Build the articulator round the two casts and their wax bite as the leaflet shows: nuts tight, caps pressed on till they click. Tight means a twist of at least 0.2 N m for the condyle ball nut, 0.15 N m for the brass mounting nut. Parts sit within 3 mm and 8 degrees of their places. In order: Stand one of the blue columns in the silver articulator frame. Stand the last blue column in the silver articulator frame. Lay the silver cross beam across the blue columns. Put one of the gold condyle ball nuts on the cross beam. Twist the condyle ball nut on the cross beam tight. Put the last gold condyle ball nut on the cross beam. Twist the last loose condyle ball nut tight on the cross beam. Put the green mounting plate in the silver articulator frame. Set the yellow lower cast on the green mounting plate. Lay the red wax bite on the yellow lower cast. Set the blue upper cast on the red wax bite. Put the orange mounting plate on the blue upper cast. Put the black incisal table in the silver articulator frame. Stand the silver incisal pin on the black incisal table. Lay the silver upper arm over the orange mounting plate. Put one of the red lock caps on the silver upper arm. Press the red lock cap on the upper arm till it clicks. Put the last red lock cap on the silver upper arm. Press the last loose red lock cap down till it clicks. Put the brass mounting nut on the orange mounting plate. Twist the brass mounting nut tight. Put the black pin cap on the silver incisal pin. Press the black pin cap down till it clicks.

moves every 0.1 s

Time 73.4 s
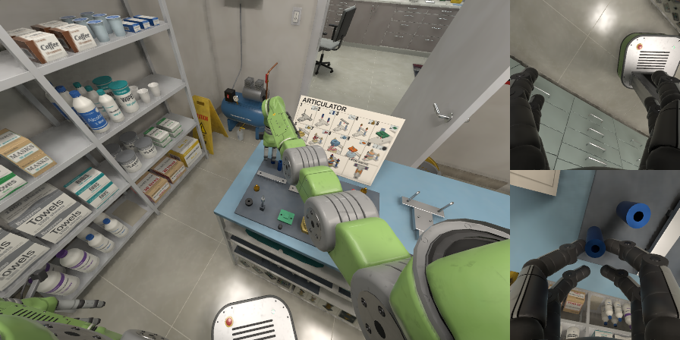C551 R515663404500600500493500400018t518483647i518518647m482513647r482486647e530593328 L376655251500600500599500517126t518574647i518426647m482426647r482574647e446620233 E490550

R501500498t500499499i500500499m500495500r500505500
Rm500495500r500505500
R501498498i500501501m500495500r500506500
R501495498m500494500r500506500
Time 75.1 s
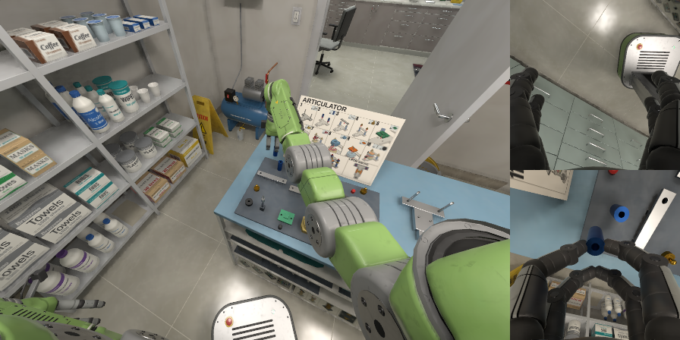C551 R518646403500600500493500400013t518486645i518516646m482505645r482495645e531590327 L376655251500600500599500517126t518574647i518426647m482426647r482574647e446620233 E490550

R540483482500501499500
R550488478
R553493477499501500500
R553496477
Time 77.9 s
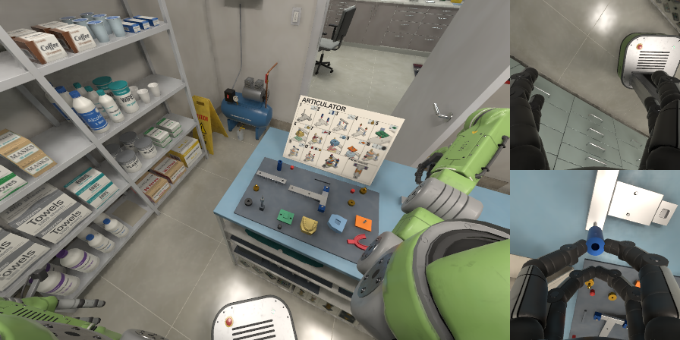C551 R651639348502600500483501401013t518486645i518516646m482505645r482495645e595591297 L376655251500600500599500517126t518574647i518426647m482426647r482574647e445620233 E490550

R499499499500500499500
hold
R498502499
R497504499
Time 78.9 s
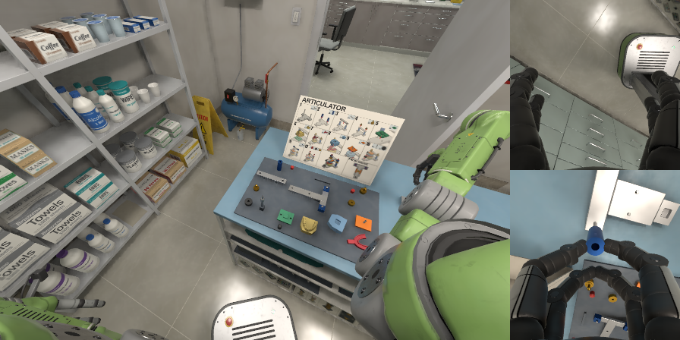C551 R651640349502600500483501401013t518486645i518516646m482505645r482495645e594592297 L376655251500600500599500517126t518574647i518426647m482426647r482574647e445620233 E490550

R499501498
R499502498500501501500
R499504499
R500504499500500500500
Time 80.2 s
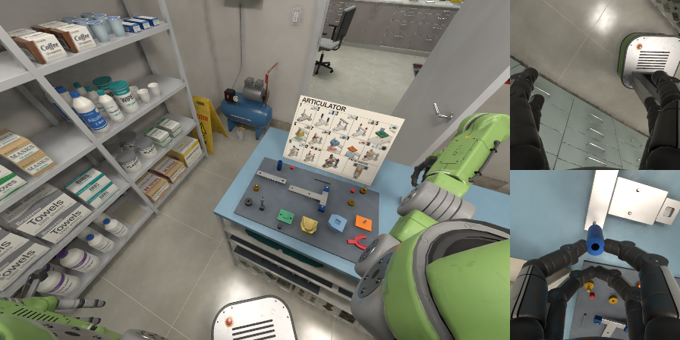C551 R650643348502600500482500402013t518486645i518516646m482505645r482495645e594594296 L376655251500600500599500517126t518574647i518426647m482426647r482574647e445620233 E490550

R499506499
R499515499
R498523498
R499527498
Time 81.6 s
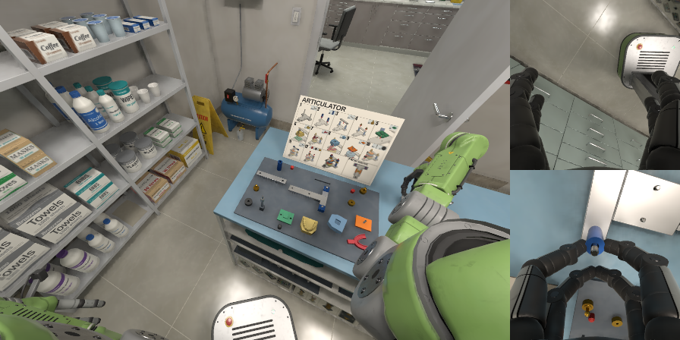C551 R651659349502600500483500402015t519485646i518516646m482505646r482495646e593603296 L376655251500600500599500517126t518574647i518426647m482426647r482574647e445620233 E490550

Rt500499500i500501500
Rt500499499i500502499m500501499r500499499
Rt500499499i500502499m500501499r500499499
Rt500495500i500506500m500507500r500493500
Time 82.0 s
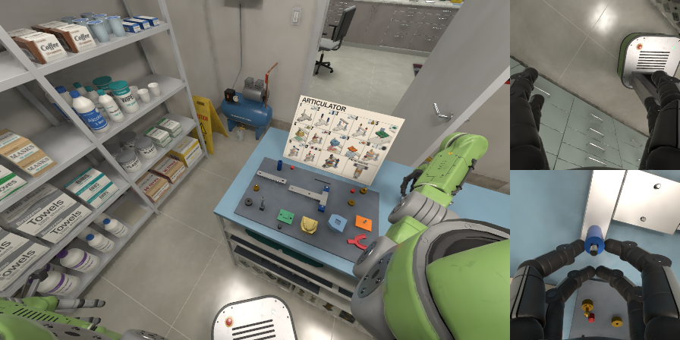C551 R650659348502600500482500402020t519482645i518518646m482508645r482492645e593603296 L376655252500600500599500517126t518574647i518426647m482426647r482574647e445620233 E490550

Rt500488501i500511501m500517501r500483501
Ri500509501m500517501r500483501
Rt500494501i500505501m500513501r500487501
Rt500501500i500501500
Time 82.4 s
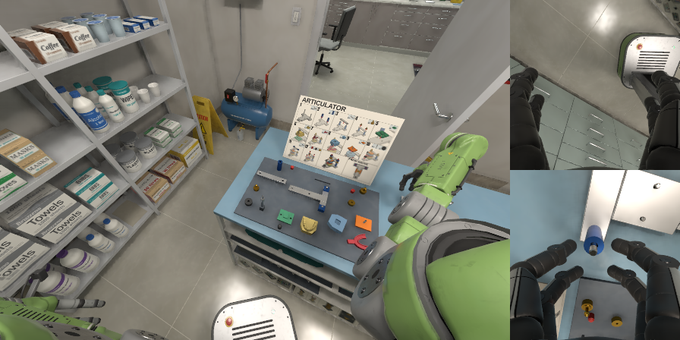C551 R650659348502600500482500402039t519472647i518527647m482524646r482476646e593603296 L376655252500600500599500517126t518574647i518426647m482426647r482574647e445620233 E490550

R499499499i500499500
R499497499
R499489499r500499500
R497480500
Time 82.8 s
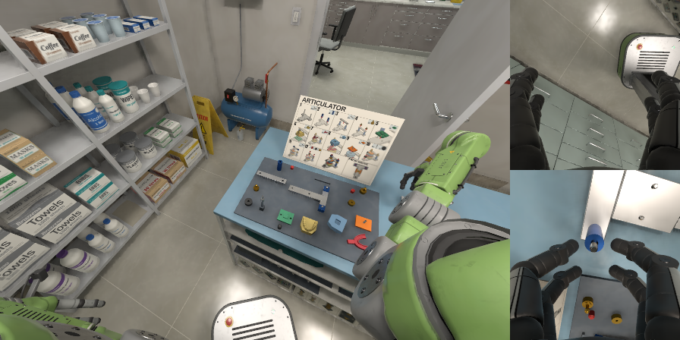C551 R650656348502600500482500402036t519474646i518526647m482525646r482475646e593602296 L376655251500600500599500517126t518574647i518426647m482426647r482574647e445620233 E490550

R485476504
R471478508500499500500t500497500i500503500m500504500r500497500
R459486513r500497500
R452493516499499501500m500503500
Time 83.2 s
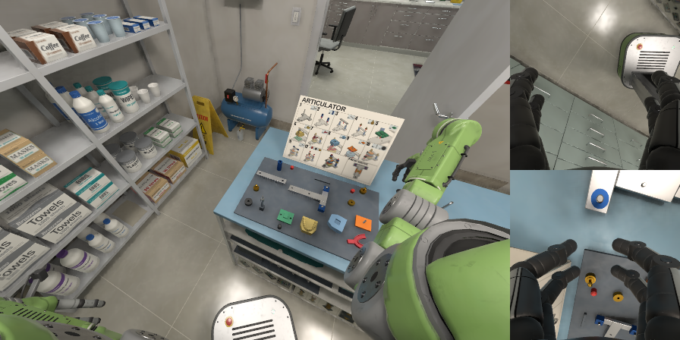C551 R637649353502600501483501401041t519472646i518528647m482528646r482472647e587601296 L376655252500600500599500517126t518574647i518426647m482426647r482574647e445620233 E490550

R449497516499499501500e474502503 Le500501500
R449498516
R449498517500498501500
R449498517
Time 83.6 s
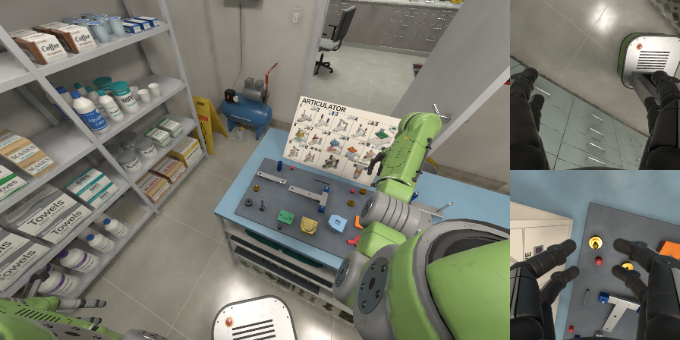C551 R615649361502600500485500401042t519471646i518529647m482529646r482471647e575604297 L376656251500600500599500517126t518574647i518426647m482426647r482574647e445621233 E490550

R449497516
R449498516500499501500
R450498517
R450498516500499501500
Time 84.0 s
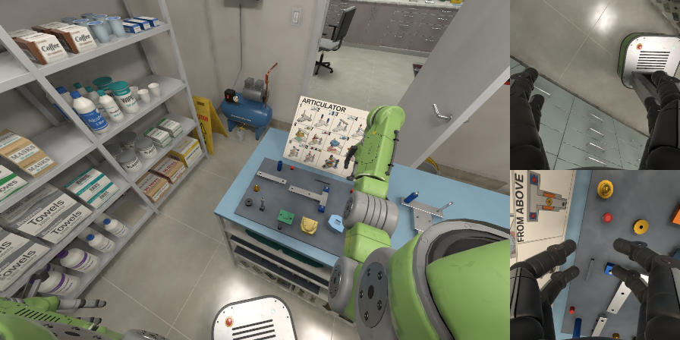C551 R594648368501600500486500401042t519471646i518529647m482529646r482471647e566606299 L376656251500600500599500517126t518574647i518426647m482426647r482574647e445621233 E490550

R450497516500498501500
R450498516
R450498517
R450498516500499501500
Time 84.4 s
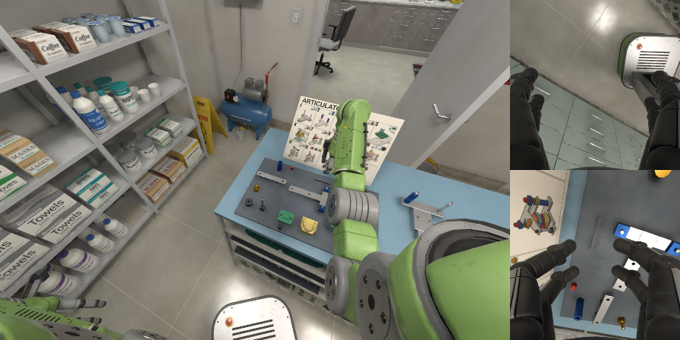C551 R572648376501600500488500401042t519471646i518529647m482529646r482471647e557606303 L376656251500600500599500517126t518574647i518426647m482426647r482574647e445621233 E490550

R450497516
R450498516500499500500
R451498516
R450497516501499501500
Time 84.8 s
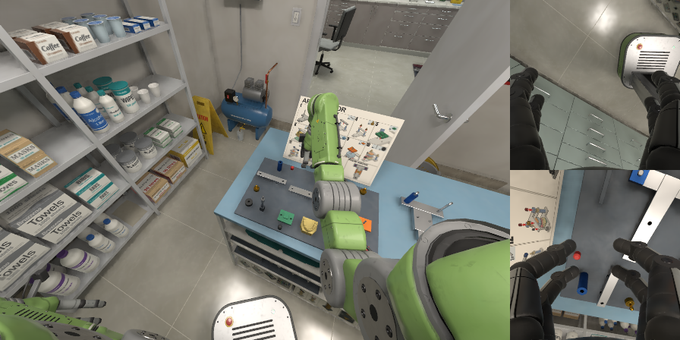C551 R550647383501600499489499401042t519471646i518529647m482529646r482471647e548605308 L376656251500600500599500517126t518574647i518426647m482426647r482574647e446621233 E490550

R450497516501498501500
R451498516
R452500516501499501500
R455501515501499501500
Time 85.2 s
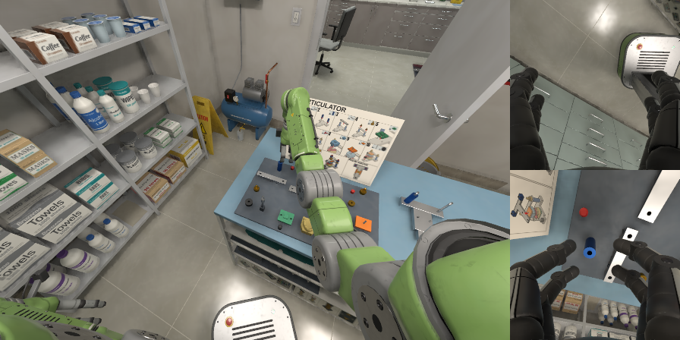C551 R529647391501600499492499400042t519471646i518529647m482529646r482471647e538602315 L376656251500600500599500517126t518574647i518426647m482426647r482574647e446621233 E490550

R468506510
R482510505
R493507502
hold
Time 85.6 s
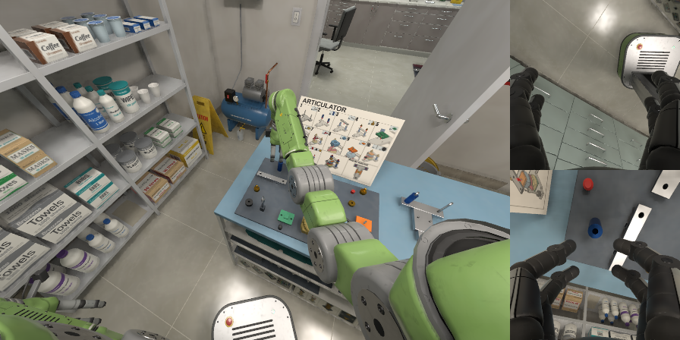C551 R521650393500600500492500400042t519471646i518529647m482529646r482471647e533601318 L376656251500600500599500517126t518574647i518426647m482426647r482574647e446621233 E490550

hold
hold
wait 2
R501500499
R502501499
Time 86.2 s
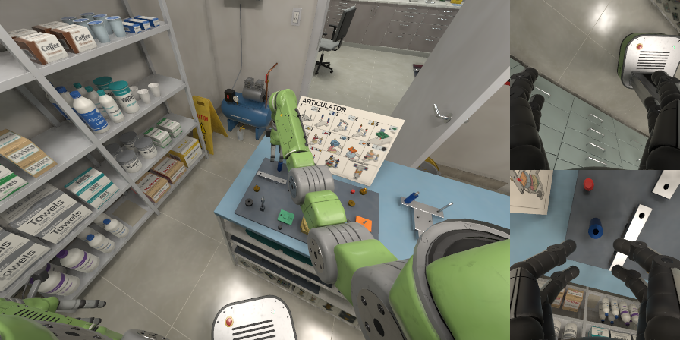C551 R521650394500600500492500400042t519471646i518529647m482529646r482471647e533602318 L376656251500600500599500517126t518574647i518426647m482426647r482574647e446621233 E490550

hold
hold
hold
R501506498500499500500
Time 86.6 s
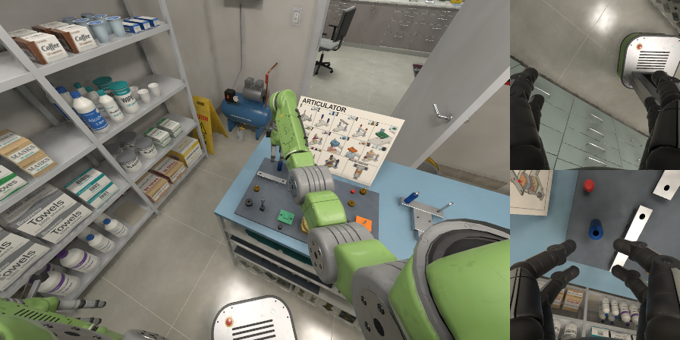C551 R522651394500600500492500400042t519471646i518529647m482529646r482471647e533602318 L376656251500600500599500517126t518574647i518426647m482426647r482574647e446621233 E490550

R501514497
R502519497
R502519498
R501517498
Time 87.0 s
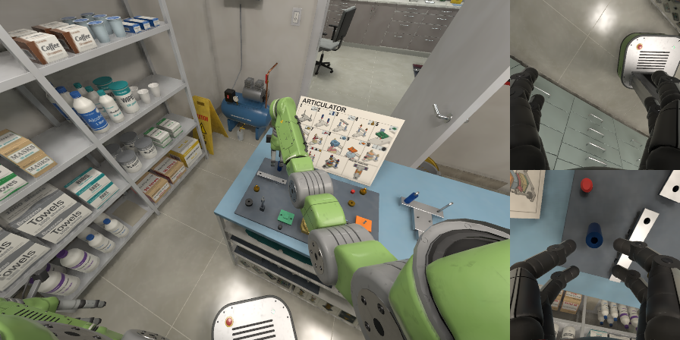C551 R522658393500600500493500400042t519471646i518529647m482529646r482471647e534606317 L376656251500600500599500517126t518574647i518426647m482426647r482574647e446621233 E490550

R500514498
R500511499
R501509499
R501505499
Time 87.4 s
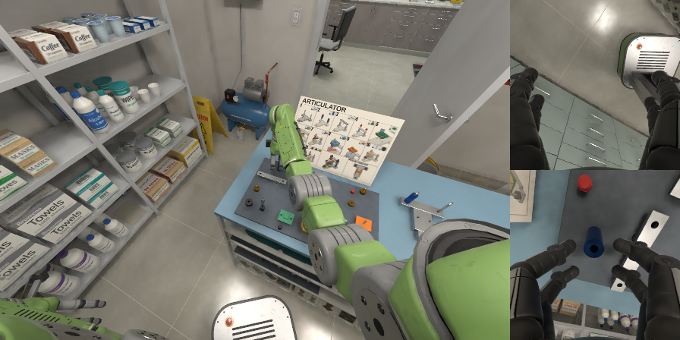C551 R522664393500600500493500400042t519471646i518529647m482529646r482471647e534608317 L376656251500600500599500517126t518574647i518426647m482426647r482574647e446621233 E490550

hold
hold
R500499498t500502500i500497500m500498500r500503500
Rt500504500i500495500m500495500r500505500
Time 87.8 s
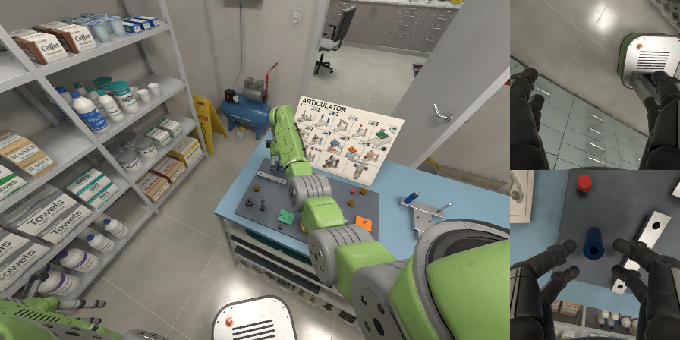C551 R522664393500600500493500400040t519472646i518528647m482528646r482472647e534609317 L376656251500600500599500517126t518574647i518426647m482426647r482574647e446621233 E490550

Rt500504500
Rt500504500i500495500m500495500r500505500
Rt500504500i500495500m500495500r500505500
Rt500504500i500495500m500495500r500505500
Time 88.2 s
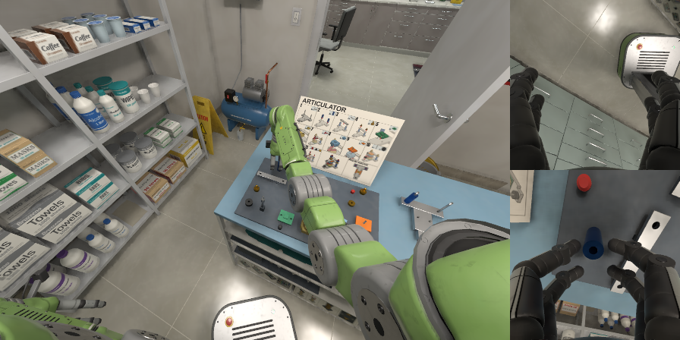C551 R522664393500600500493500400029t519477646i518522647m482522646r482478647e534609317 L376656251500600500599500517126t518574647i518426647m482426647r482574647e446621233 E490550

Rt500504500i500495500m500495500r500505500
Rt500504500i500495500m500495500r500505500
Rt500504500i500495500m500495500r500505500
Rt500504500i500495500m500495500r500505500
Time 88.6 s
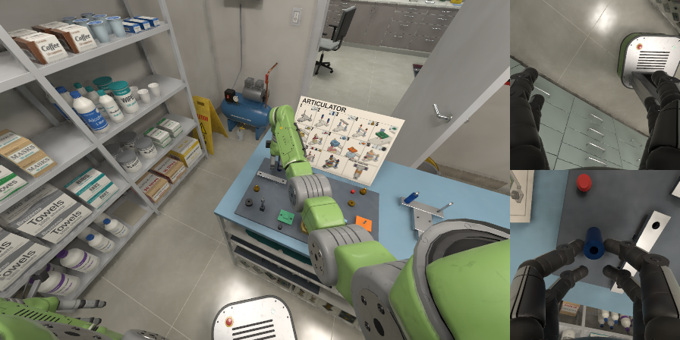C551 R522664393500600500493500400019t519482646i518517647m482517646r482484647e534609317 L376656251500600500599500517126t518574647i518426647m482426647r482574647e446621233 E490550

Rt500504500i500495500m500495500r500505500
Rt500499500i500499500m500495500r500505500
Ri500500499m500495500r500505500
Rm500495500r500505500
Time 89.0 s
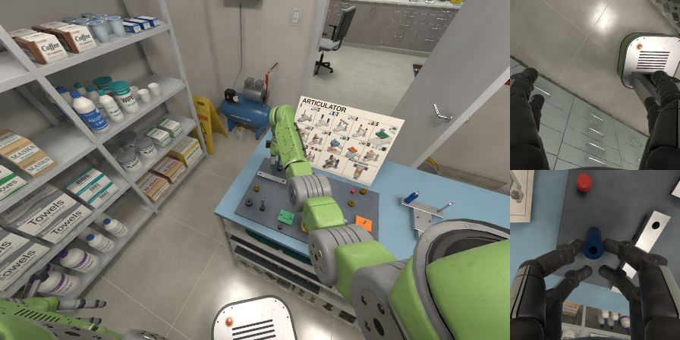C551 R522664393500600500493500400019t519481647i518516647m482511647r482489647e534609317 L376656251500600500599500517126t518574647i518426647m482426647r482574647e446621233 E490550

Rm500495500r500505500
Rm500495500r500505500
Rm500495500r500505500
R501495499t500512496i500483494m500484492r500516492
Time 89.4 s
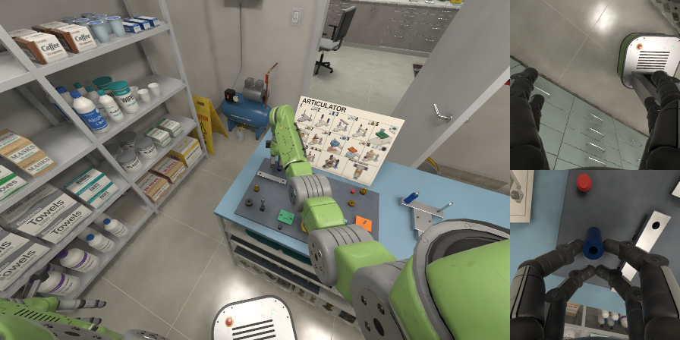C551 R522664393500600500493500400019t519481646i518516646m482507647r482493647e534609317 L376656251500600500599500517126t518574647i518426647m482426647r482574647e446621233 E490550

R501490499t500524489i500467483m500469480r500531479
R501483499t500532482i500458472m500460467r500540467
R500478499m500461469
R500477499r500539469
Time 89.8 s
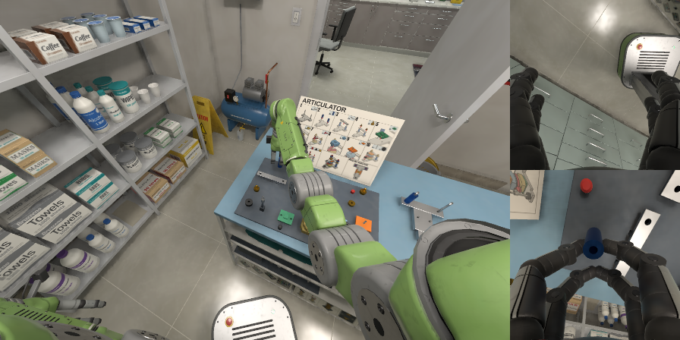C551 R522657393500600500493500400013t519484645i518514645m482505645r482496645e534606317 L376656251500600500599500517126t518574647i518426647m482426647r482574647e446621233 E490550

R500481499t500530484i500459473
R501489499
R501496499
hold
hold
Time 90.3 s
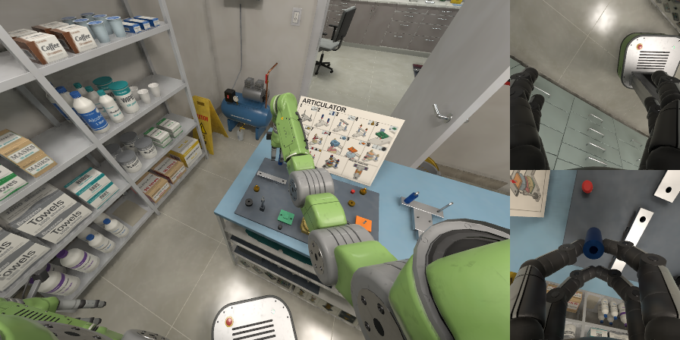C551 R522653393500600500493500400013t519484645i518514645m482505645r482496645e534604318 L376656251500600500599500517126t518574647i518426647m482426647r482574647e446621233 E490550

R507492496500499500500
R517485492
R533486487
R546490482499499500500
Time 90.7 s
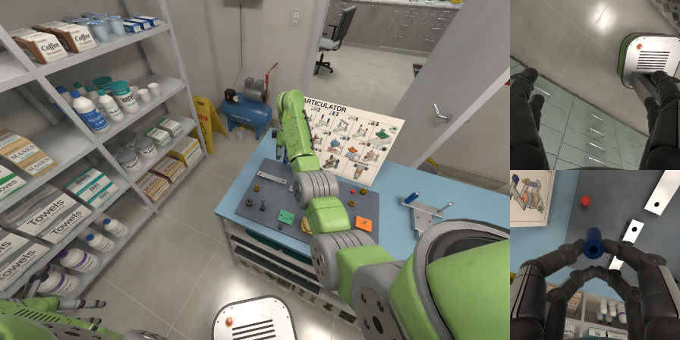C551 R530649390500600500494500400013t519484645i518514645m482505645r482496645e538604315 L377656251500600500599500517126t518574647i518426647m482426647r482574647e446621233 E490550

R553493479499498500500
R554495479
R554496479499498500500
R554495479
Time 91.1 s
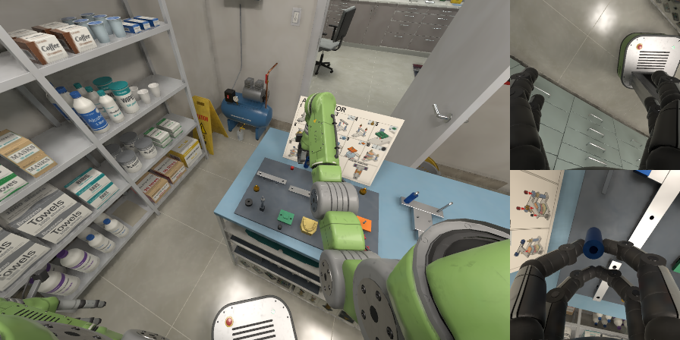C551 R552646382499600500496500400013t519484645i518514645m482505645r482496645e548605308 L376656251500600500598500517126t518574647i518426647m482426647r482574647e445621233 E490550

R554495479500498499500
R554495479
R554495479499499499500
R553495479499498499500
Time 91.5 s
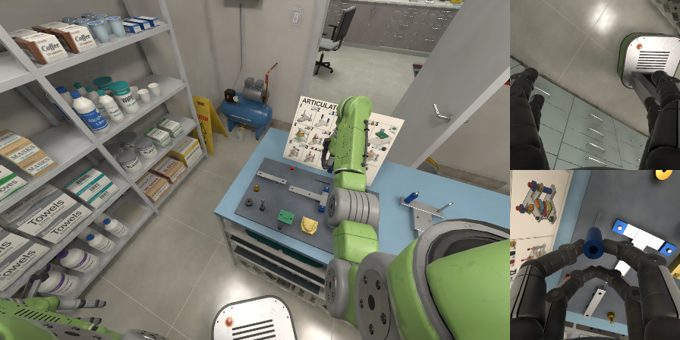C551 R575644373500600500498500400013t519484645i518514645m482505645r482496645e557604301 L376656251500600500599500517126t518574647i518426647m482426647r482574647e446621233 E490550

R553496479
R553496479500499499500
R553494480500498499500
R553494480
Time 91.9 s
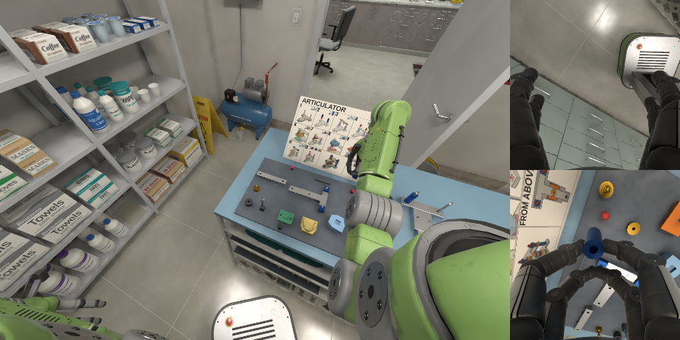C551 R598643365500600500501500400013t519484645i518514645m482505645r482496645e566602297 L376656251500600500599500517126t518574647i518426647m482426647r482574647e445621233 E490550

R552494480500499500500
R552495479500498499500
R553495479
R552495479500499499500
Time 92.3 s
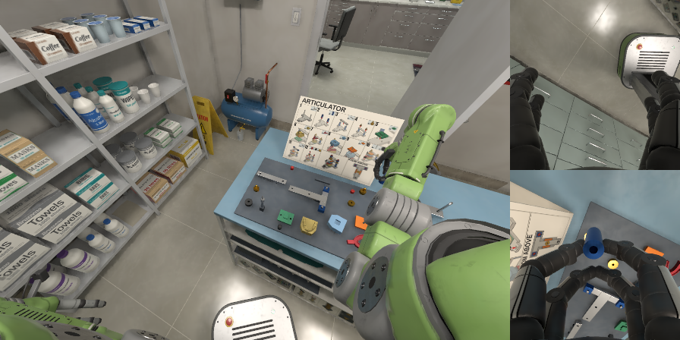C551 R621641356500600500503500400013t519484645i518514645m482505645r482496645e577598296 L376656251500600500599500517126t518574647i518426647m482426647r482574647e445621233 E490550

R552494479500499499500
R552494479500498499500
R552494479
R552494479501499499500
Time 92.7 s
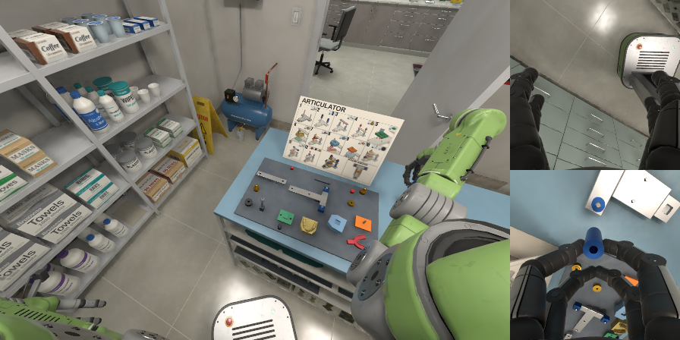C551 R644639347500600500506500400013t519484645i518514645m482505645r482496645e590593295 L376656251500600500599500517126t518574647i518426647m482426647r482574647e445621233 E490550

R552494479501498499500
R552495479
R551496480500499498500e533485498
R546500482501499498500
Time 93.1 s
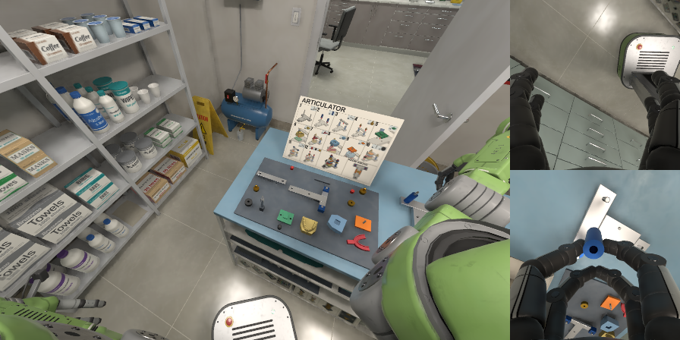C551 R667637339500600499508499400013t519484645i518514645m482505645r482496645e605584294 L376655252500600500599500517126t518574647i518426647m482426647r482574647e445620233 E490550

R530507488
R514511494
R504509498
hold
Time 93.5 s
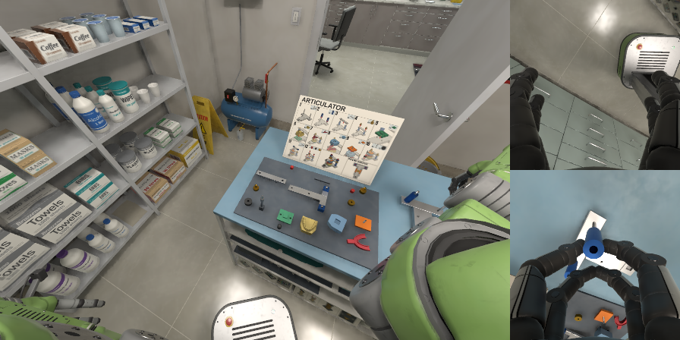C551 R676641335501600500508500400013t519484645i518514645m482505645r482496645e610582293 L376654252500600500598500517126t518574647i518426647m482426647r482574647e444620233 E490550

hold
hold
hold
hold
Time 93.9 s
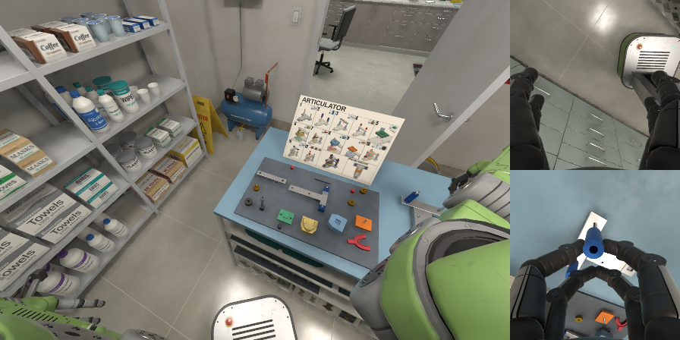C551 R676641336502600501508500400013t519484645i518514645m482505645r482496645e610583293 L376655252500600500599500517126t518574647i518426647m482426647r482574647e445620233 E490550

R498499499t499529484i501459472
hold
hold
R498498499
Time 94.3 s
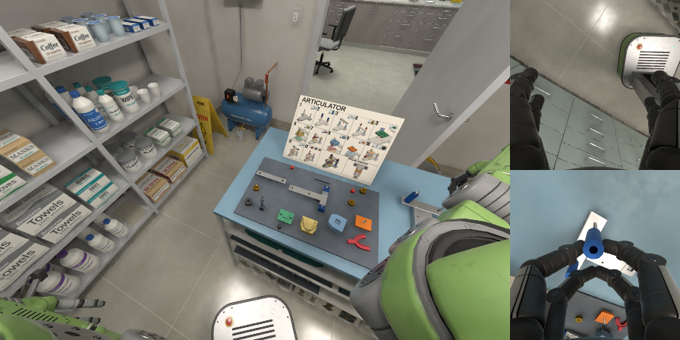C551 R676641336502600501508500400013t518484645i518514645m482505645r482496645e610583293 L376655252500600500599500517126t518574647i518426647m482426647r482574647e445620233 E490550

hold
R499499499500499500500
R499500498
R498503497500500498500
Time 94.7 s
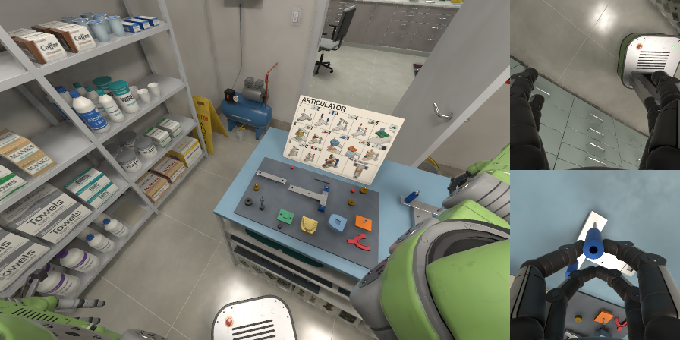C551 R676641336501600500509500400013t518484645i518514645m482505645r482496645e610583293 L376655252500600500599500517126t518574647i518426647m482426647r482574647e445620233 E490550

R497504496
hold
hold
hold
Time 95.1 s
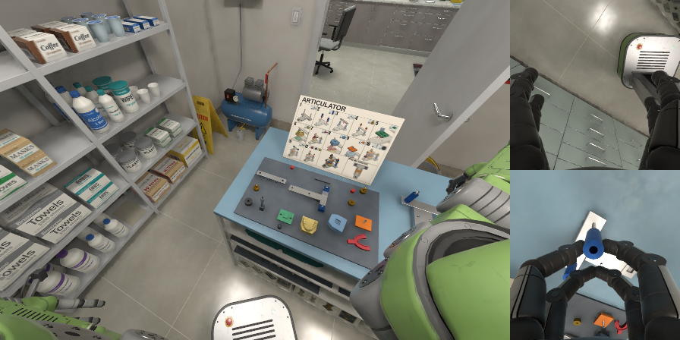C551 R675642335503600500509500400013t518484645i518514645m482505645r482496645e609586293 L376655252500600500599500517126t518574647i518426647m482426647r482574647e445620233 E490550

R500500499
R500502499
R499504499
R499504498
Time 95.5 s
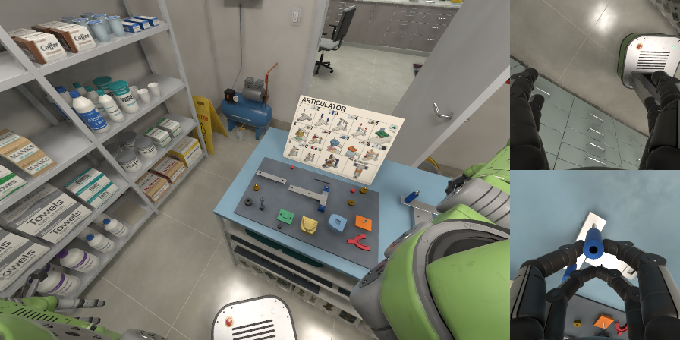C551 R675644335503600500509500400013t518484645i518514645m482505645r482496645e609586293 L376655252500600500599500517126t518574647i518426647m482426647r482574647e445620233 E490550

R499502498
hold
hold
hold
hold
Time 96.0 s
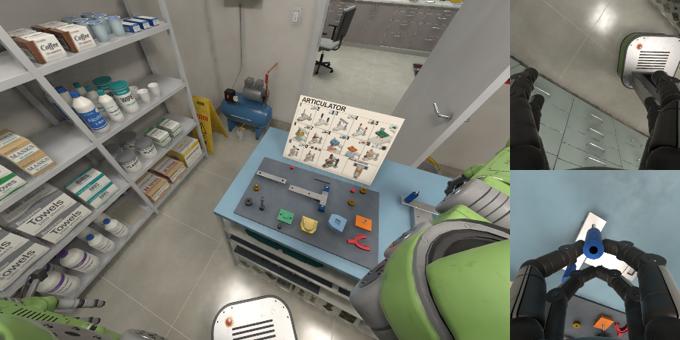C551 R675645335503600500509500400013t518484645i518514645m482505645r482496645e609587293 L376655252500600500599500517126t518574647i518426647m482426647r482574647e445620233 E490550

R499506499
R499515499
R498523499
R499527499
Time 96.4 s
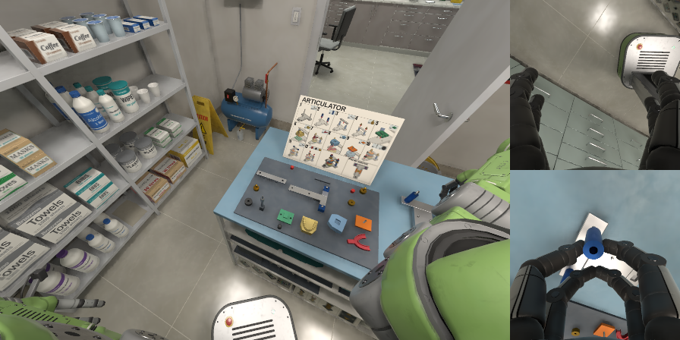C551 R675652335503600500509500400013t518484645i518514645m482505645r482496645e609590293 L376655252500600500599500517126t518574647i518426647m482426647r482574647e445620233 E490550

R499525499
R499520499
R499513498
R499507498
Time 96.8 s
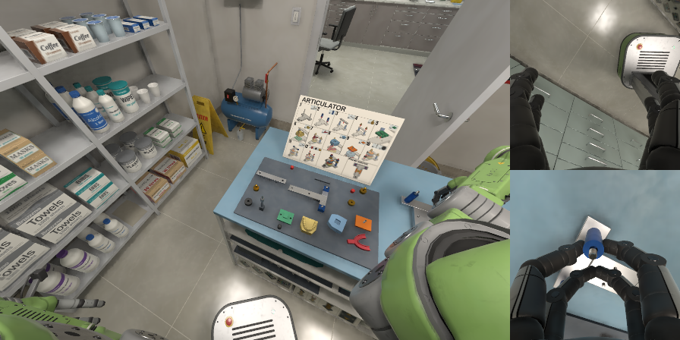C551 R675661335503600500509500400013t518484645i518514645m482505645r482496645e609593293 L376655252500600500599500517126t518574647i518426647m482426647r482574647e445620233 E490550

R499503499
hold
Rt501529485i499458472
Ri499458472
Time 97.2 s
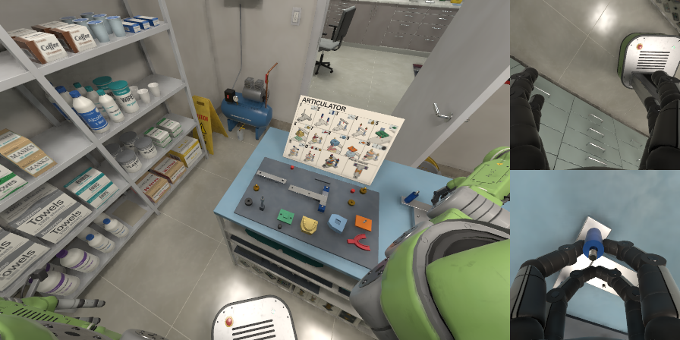C551 R676661335503600500509500400013t518484645i518514645m482505645r482496645e609593293 L376655252500600500599500517126t518574647i518426647m482426647r482574647e445620233 E490550

Rt501522489i499467481m500469479r500531479
Rt500508497i500487495m500488494r500512494
Rt499500500i500500501m500501500r500499500
Rt499499500i500501500
Rt499499500i500501500m500501500r500499500
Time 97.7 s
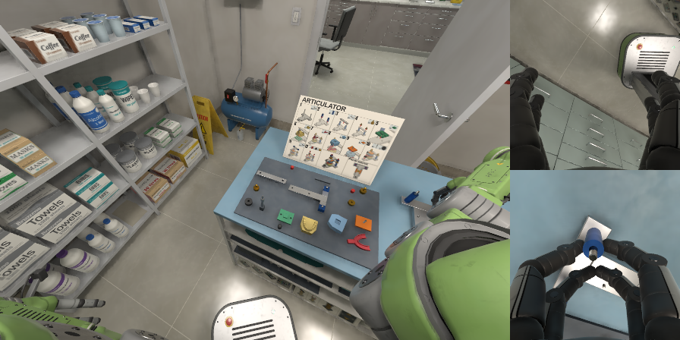C551 R676661335503600500509500400017t518482646i518516646m482507646r482494646e609593293 L376655252500600500599500517126t518574647i518426647m482426647r482574647e445620233 E490550

Rt500498499i500502499m500501499r500499499
Rt500494500i500505500m500506500r500494500
Rt500487500i500512500m500517500r500483500
Rt500490501i500510501m500517501r500482501
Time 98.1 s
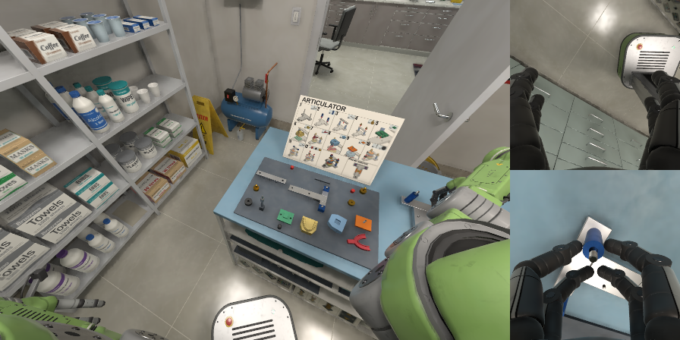C551 R675661335503600500509500400028t518476646i518520646m482512646r482488646e609594293 L376655252500600500599500517126t518574647i518426647m482426647r482574647e445620233 E490550

Rt500496501i500506501
R499497498t501502500i500501500
R499492498t501504500m500503500
R499487499
